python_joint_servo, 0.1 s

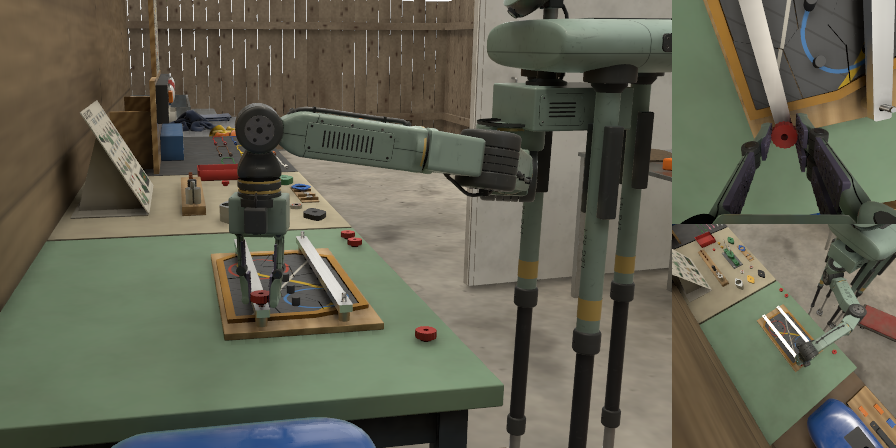R joints -67 102 85 69 -99 -98 -79, 756 323 65, 1 0 -100, -97 25 -1, 29. Torso joints 617. Base. Camera 864 1446 428, -19 -96 -22, -98 19 0
arm.servo_j([-1.163, 1.776, 1.490, 1.205, -1.732, -1.712, -1.384])
arm.gripper.move(0.029)
torso.move(0.617)
base.move(0.000, 0.000, 0.000)

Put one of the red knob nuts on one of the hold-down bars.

arm.servo_j([-1.162, 1.766, 1.478, 1.211, -1.718, -1.725, -0.910])
arm.gripper.move(0.020)
